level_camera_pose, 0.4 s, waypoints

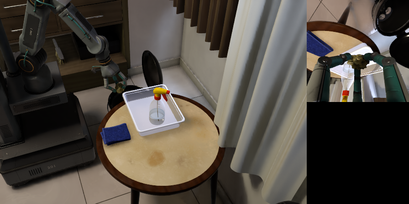R -161 1049 1213, 33 94 -9, 67 -16 73, 38, tips 0 -27 145, 22 13 145, -25 13 146. Camera 1666, 1 69 73, 100 -2 0
R460762553533594491567484573038t500500500i500500500m500500500

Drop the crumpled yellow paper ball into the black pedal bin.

R461774595522597503537489592023t500506498i493498498m510494496
